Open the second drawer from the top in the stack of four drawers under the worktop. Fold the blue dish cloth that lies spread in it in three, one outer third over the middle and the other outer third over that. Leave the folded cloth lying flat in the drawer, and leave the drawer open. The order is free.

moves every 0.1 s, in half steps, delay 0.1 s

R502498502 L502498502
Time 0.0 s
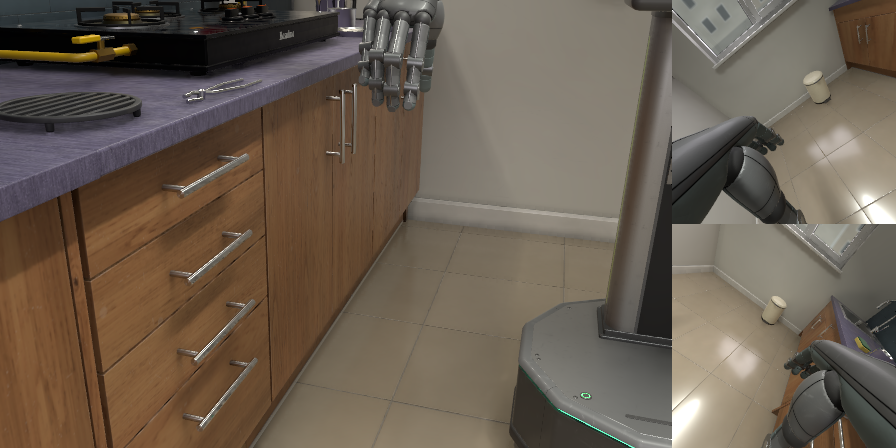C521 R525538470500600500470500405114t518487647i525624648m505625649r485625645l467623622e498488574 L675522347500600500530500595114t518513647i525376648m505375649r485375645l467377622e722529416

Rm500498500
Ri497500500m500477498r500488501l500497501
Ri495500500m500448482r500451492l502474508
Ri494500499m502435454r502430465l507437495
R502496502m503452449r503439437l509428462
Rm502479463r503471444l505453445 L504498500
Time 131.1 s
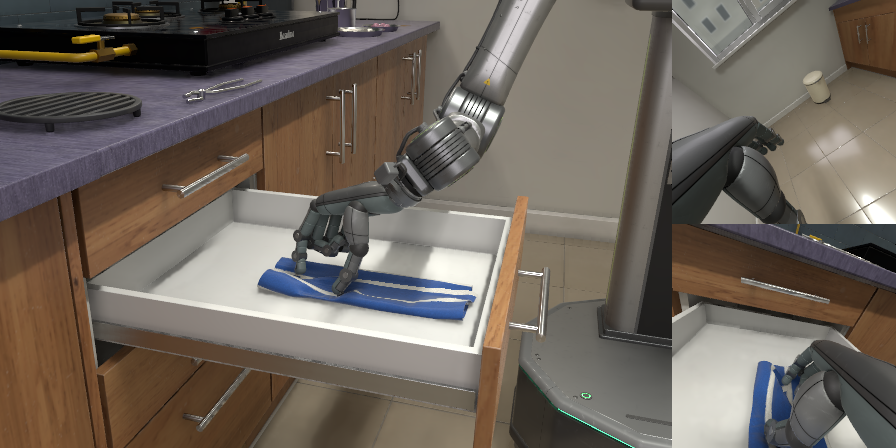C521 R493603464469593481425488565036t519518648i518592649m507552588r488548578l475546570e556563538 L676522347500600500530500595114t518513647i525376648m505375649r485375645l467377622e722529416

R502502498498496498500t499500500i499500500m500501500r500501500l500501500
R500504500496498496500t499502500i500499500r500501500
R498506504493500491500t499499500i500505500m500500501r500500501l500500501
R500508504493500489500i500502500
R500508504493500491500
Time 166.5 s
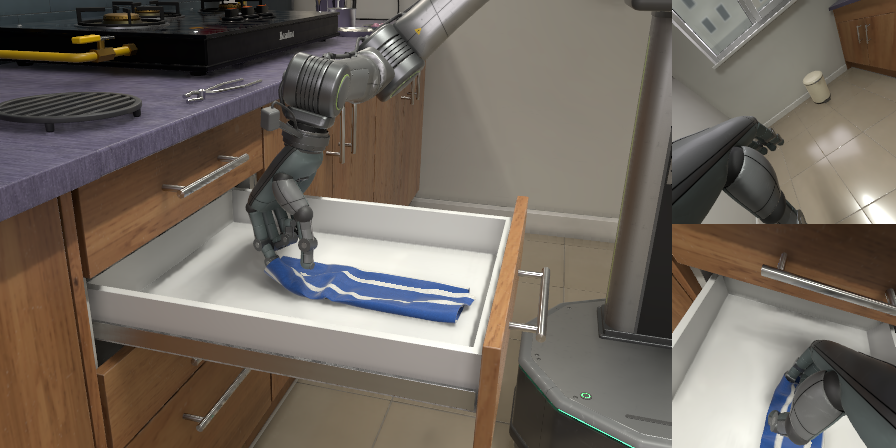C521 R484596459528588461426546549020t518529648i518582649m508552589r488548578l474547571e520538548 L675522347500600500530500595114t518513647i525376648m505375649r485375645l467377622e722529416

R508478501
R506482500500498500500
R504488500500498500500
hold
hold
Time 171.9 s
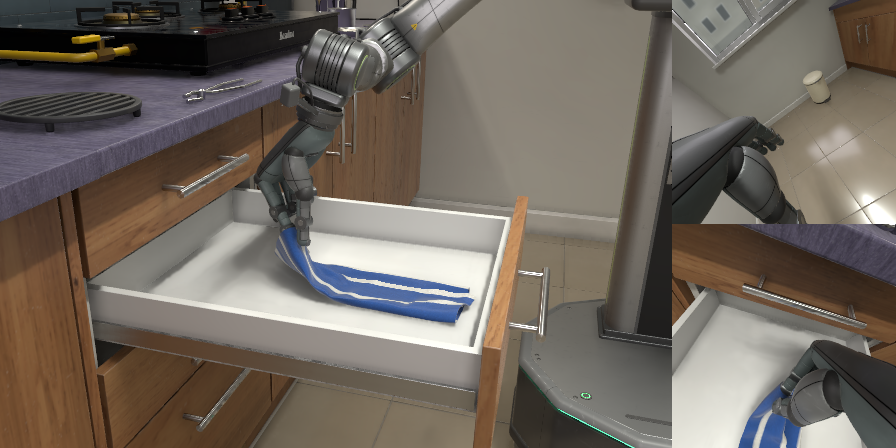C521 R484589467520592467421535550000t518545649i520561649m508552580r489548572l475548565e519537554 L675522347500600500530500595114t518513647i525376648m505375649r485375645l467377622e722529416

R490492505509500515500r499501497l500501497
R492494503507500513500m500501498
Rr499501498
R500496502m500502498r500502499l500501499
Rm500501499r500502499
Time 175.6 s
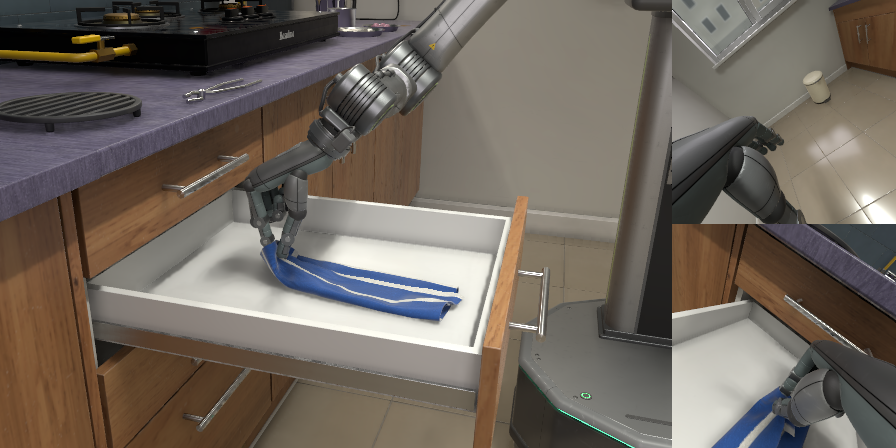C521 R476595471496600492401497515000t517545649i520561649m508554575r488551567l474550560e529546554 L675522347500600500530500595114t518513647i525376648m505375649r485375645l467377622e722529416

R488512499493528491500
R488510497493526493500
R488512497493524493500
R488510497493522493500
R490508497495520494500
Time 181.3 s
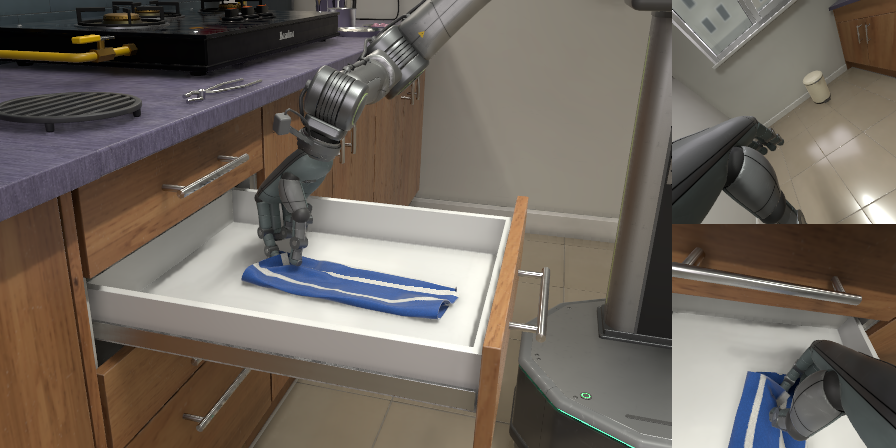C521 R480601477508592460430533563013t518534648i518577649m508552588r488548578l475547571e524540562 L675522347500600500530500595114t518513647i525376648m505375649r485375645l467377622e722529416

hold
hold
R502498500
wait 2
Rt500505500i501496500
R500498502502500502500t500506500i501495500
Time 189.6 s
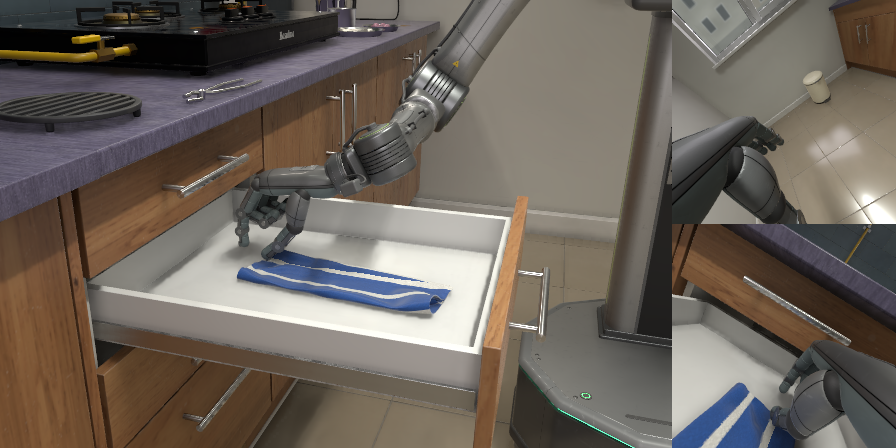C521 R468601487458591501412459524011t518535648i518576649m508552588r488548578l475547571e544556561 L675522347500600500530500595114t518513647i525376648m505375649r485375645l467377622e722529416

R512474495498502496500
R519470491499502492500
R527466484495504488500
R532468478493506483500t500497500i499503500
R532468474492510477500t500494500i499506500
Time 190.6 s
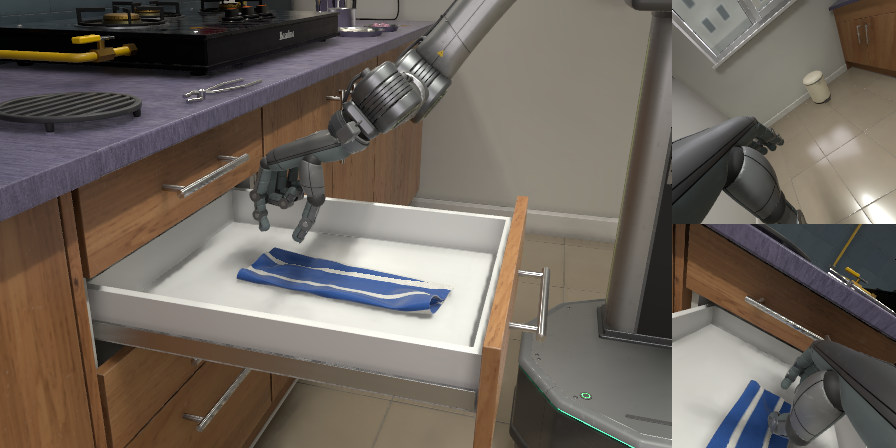C521 R479589477485599494408488538023t517527648i518584649m508552588r488548578l475547571e534550555 L675522347500600500530500595114t518513647i525376648m505375649r485375645l467377622e722529416

R518474473488514471500
R514478479490510475500
R509484489
R504490494497502492500
hold
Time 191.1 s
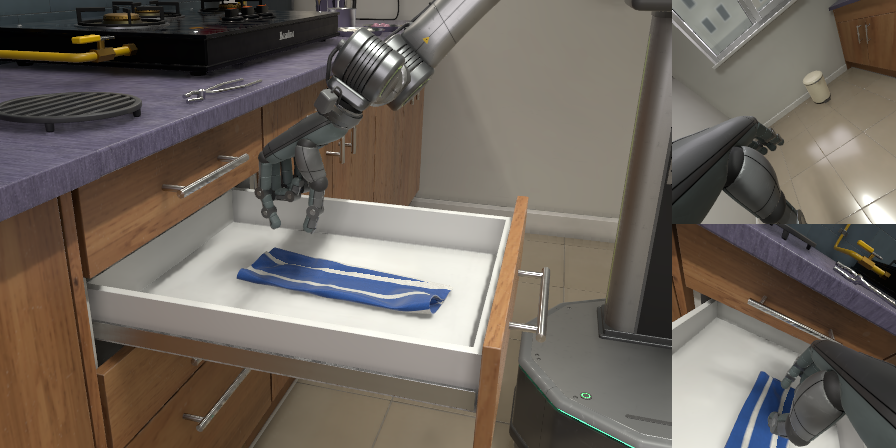C521 R483585472502599487411508546023t517527648i518585649m508552588r488548578l475547571e525543550 L675522347500600500530500595114t518513647i525376648m505375649r485375645l467377622e722529416

hold
R502498502
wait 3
R502498502
hold
hold
R521502486500498502500t500504500i500498500
R544506471500494506500i500496500
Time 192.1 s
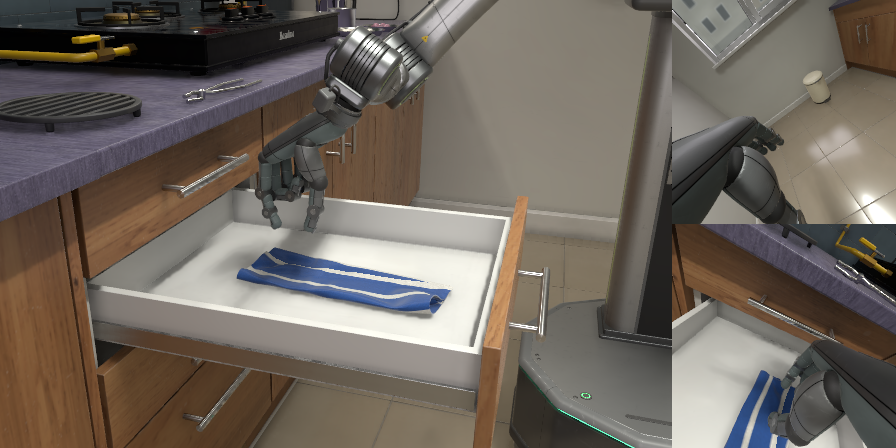C521 R483585472503599487412509546023t517527648i518585649m508552588r488548578l475547571e525542550 L675522347500600500530500595114t518513647i525376648m505375649r485375645l467377622e722529416

R568512453497490508500
R583514442497486510500t501500500i500499500
R591516435497486510500t500504499i500497499m500500499r500500499l500500499
R595518435497486510500t500501500i500499500m499500500r500499500l500499500
R595520437497486508500i500500501
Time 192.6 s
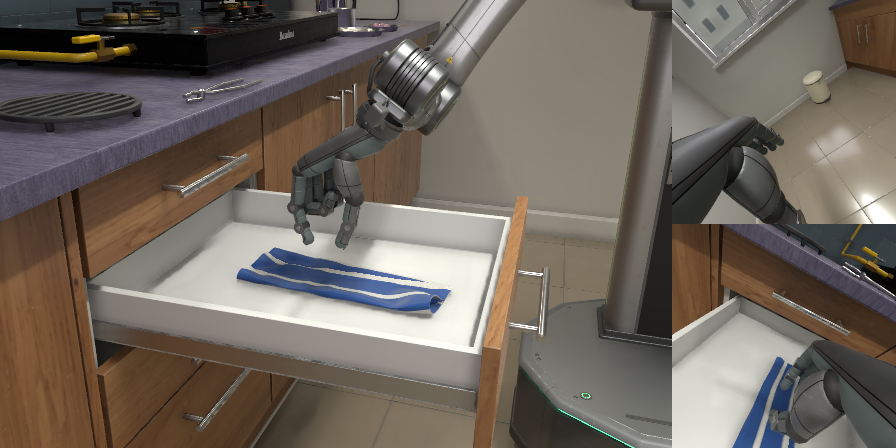C521 R497588462499599485408505538018t518531648i518581649m508552588r488548578l475547571e539554542 L676522347500600500530500595114t518513647i525376648m505375649r485375645l467377622e722529416

R591520443497488508500t500503500i500497500m500500499r500500499l500500499
R582522452498490506500t501508498i501491498m500500496r500500496l501500497
R573524464t500499500i500499500m500500501r500500501l501500500
R560522477m500500502r500500502
R547518484i499504501l500500502
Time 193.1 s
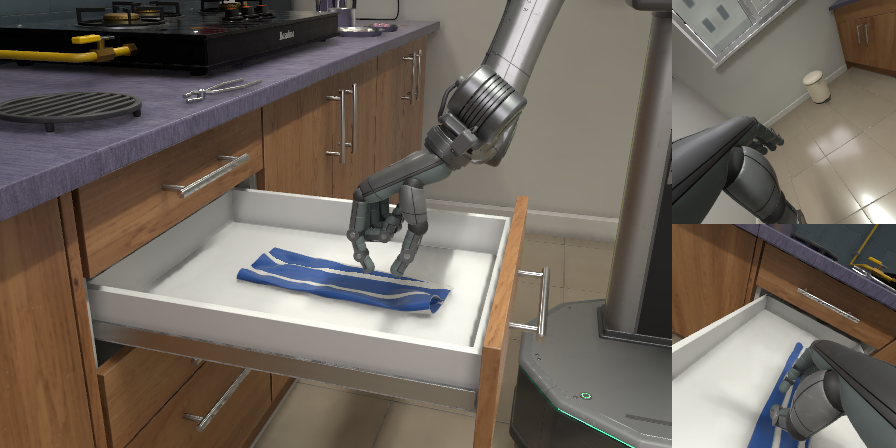C521 R516593450495599484405500530009t518537647i519576648m507552585r488548576l475546569e564565531 L676522347500600500530500595114t518513647i525376648m505375649r485375645l467377622e722529416

R529510492
hold
hold
hold
hold
hold
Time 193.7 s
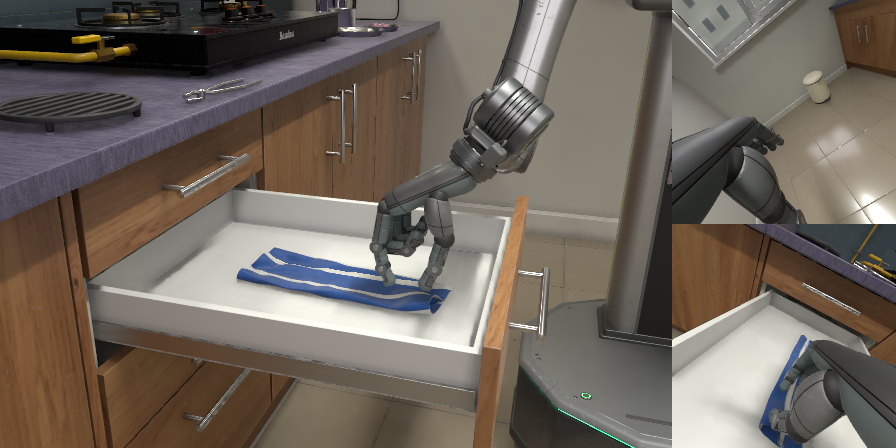C521 R523596447495598483405500530016t518532648i518580649m507552588r488548579l475546571e571567529 L676522347500600500530500595114t518513647i525376648m505375649r485375645l467377622e722529416

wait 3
R500506500
R500514500
R500522502
R500524502
R500522502
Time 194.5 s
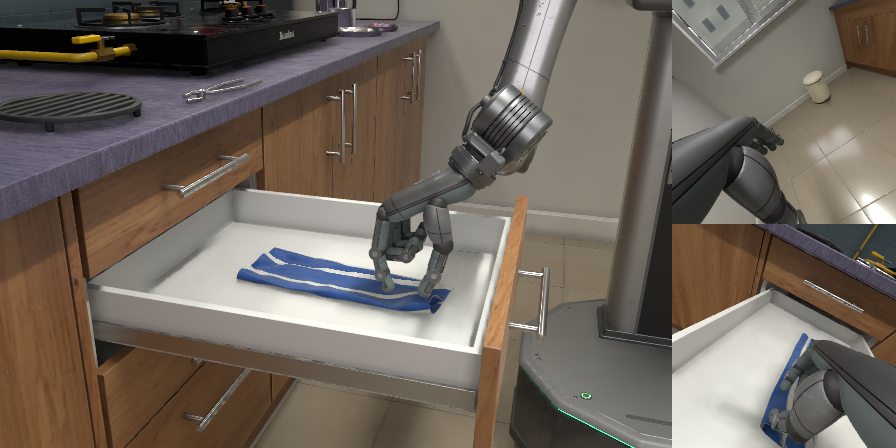C521 R522599447495599484405500530016t518532648i518580649m507552588r488548579l475546571e572568529 L676522347500600500530500595114t518513647i525376648m505375649r485375645l467377622e722529416

R500518500500500502500
R502514500
R502512500
hold
hold
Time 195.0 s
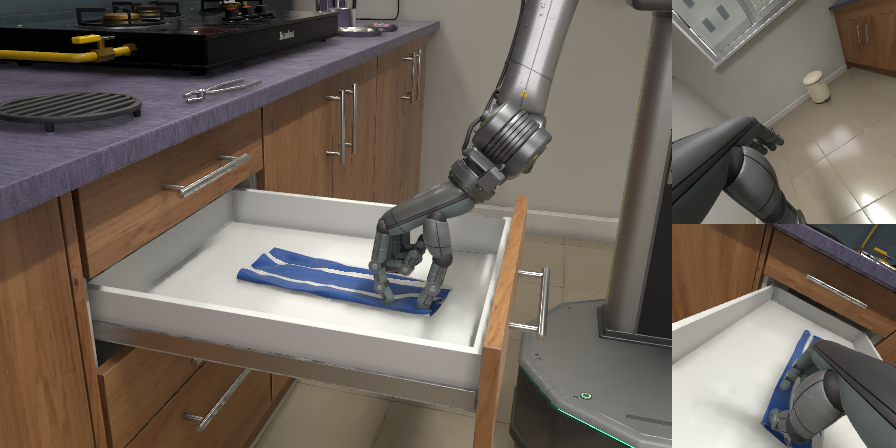C521 R522603447494599484405500530016t518532648i518580649m507552588r488548579l475546571e574568530 L676522347500600500530500595114t518513647i525376648m505375649r485375645l467377622e722529416

R500492502
R500482502
R500470502
R502462500
R502458500
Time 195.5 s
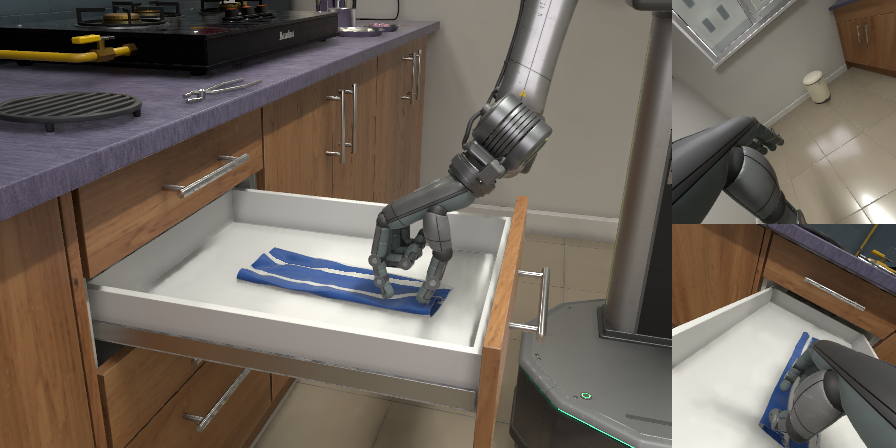C521 R522600448494598484405500530016t518532648i518580649m507552588r488548579l475546571e573568530 L676522347500600500530500595114t518513647i525376648m505375649r485375645l467377622e722529416

R500460500
R500474502
hold
hold
hold
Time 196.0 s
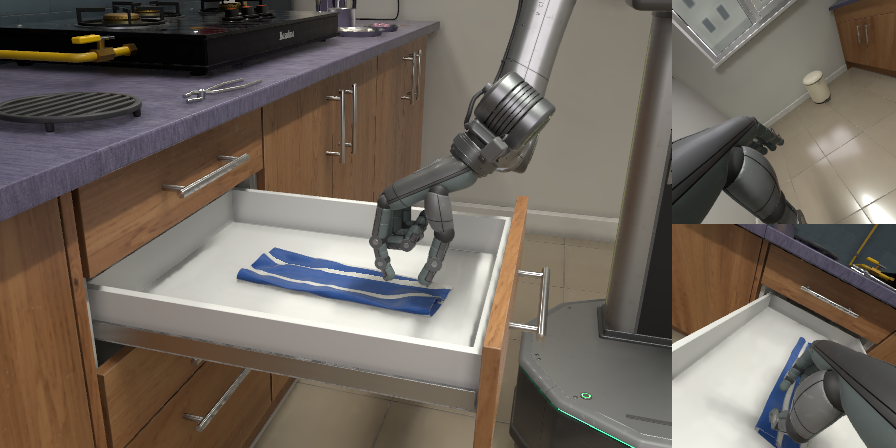C521 R522594448494598484405500530016t518532648i518580649m507552588r488548579l475546571e571567528 L676522347500600500530500595114t518513647i525376648m505375649r485375645l467377622e722529416

R510482505502492502500t500496500i500504500
R521464508505484506500t500492500i500507500
R535446511507476511500t500489500i500510500
R541436513509470515500t500489500i499511500
R547430516511466517500t500489500i499511500
R549426516511464517500t500489500i500511500
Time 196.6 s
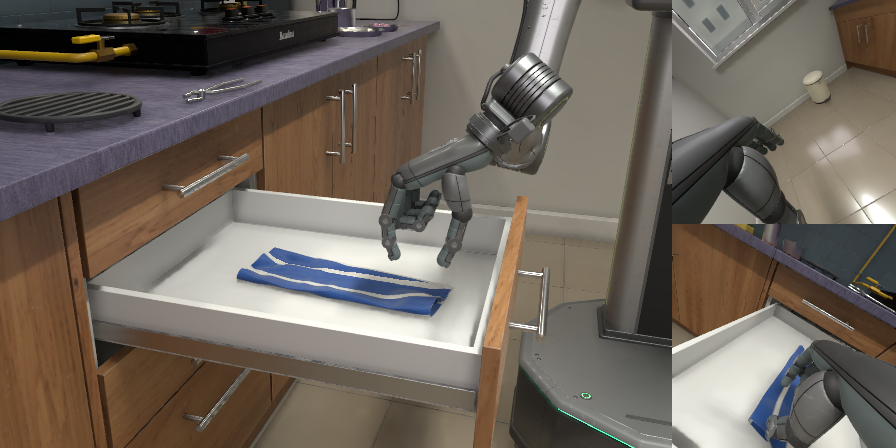C521 R527586449491599486402493517032t518521648i518590649m507552588r488548579l475546571e577569529 L676522347500600500530500595114t518513647i525376648m505375649r485375645l467377622e722529416

R551424518511464517500t500488500i500511500
R549424518511464517500t500488500i500511500
R549426518511464517500t500488500i500511500
R547430516511466515500t500489500i500511500
R541438515509470513500t500489500i500511500
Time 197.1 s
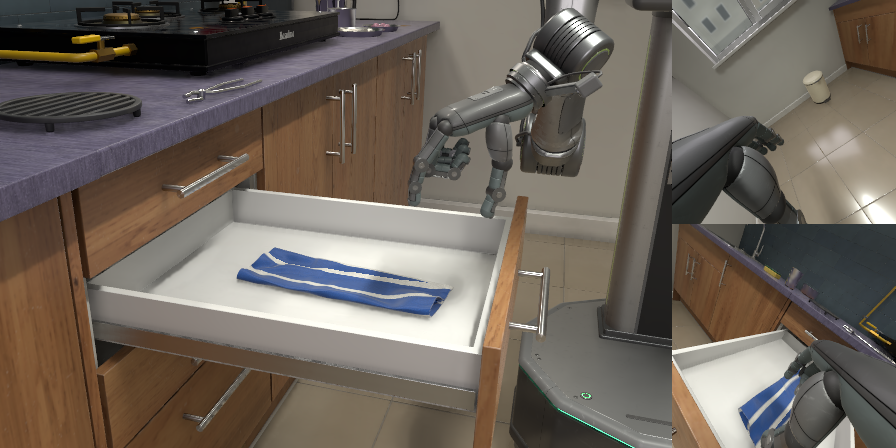C521 R538569453481598491403480488058t518504648i518607649m507552588r488548579l475546571e594571530 L676522347500600500530500595114t518513647i525376648m505375649r485375645l467377622e722529416

R533450513507476511500t500489500i500511499
R519468508505486506500t501490499i501509498
hold
hold
Ri500501500
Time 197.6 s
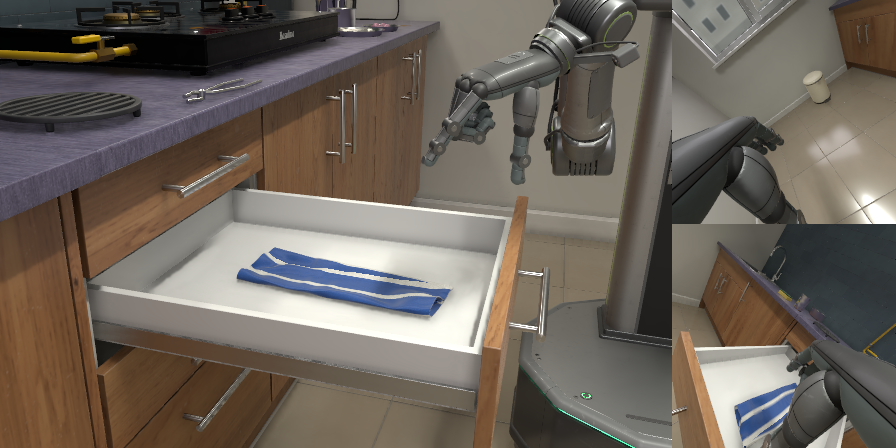C521 R544559455475597493408474471082t518487647i518623648m507552588r488548579l475546571e604570527 L676522347500600500530500595114t518513647i525376648m505375649r485375645l467377622e722529416

hold
hold
hold
hold
hold
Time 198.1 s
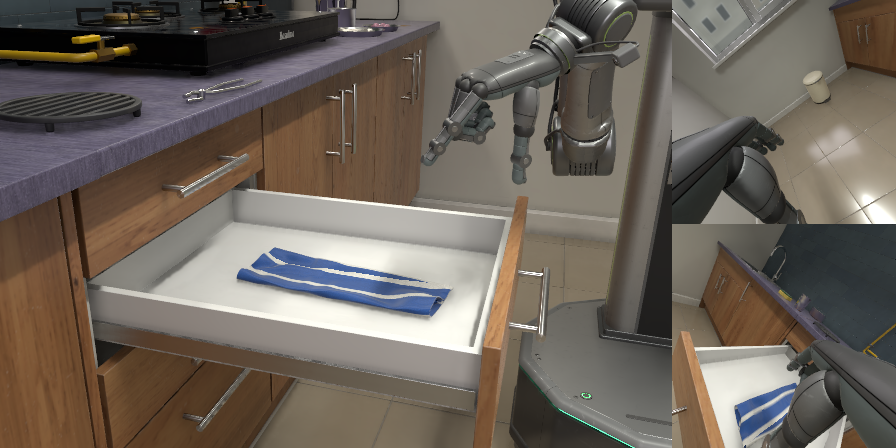C521 R544559455475597493408474471083t518487647i518624648m507552588r488548579l475546571e604570527 L676522347500600500530500595114t518513647i525376648m505375649r485375645l467377622e722529416

hold
hold
hold
hold
hold
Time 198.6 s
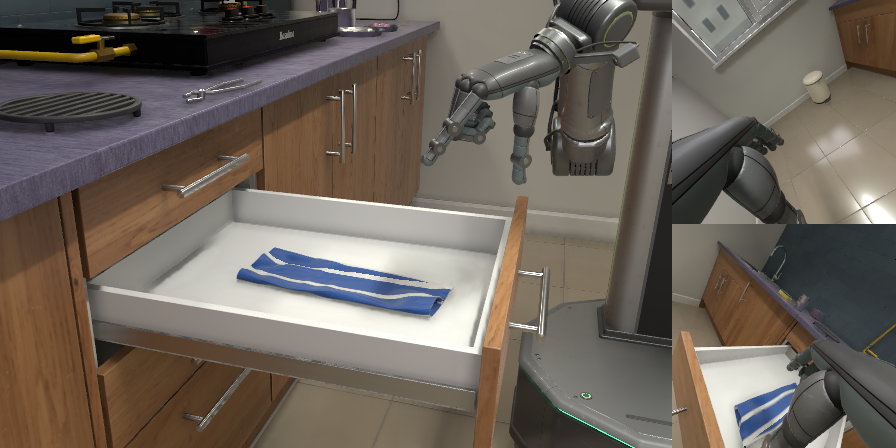C521 R544559455475597493408474471083t518487647i518624648m507552588r488548579l475546571e604570527 L676522347500600500530500595114t518513647i525376648m505375649r485375645l467377622e722529416

done
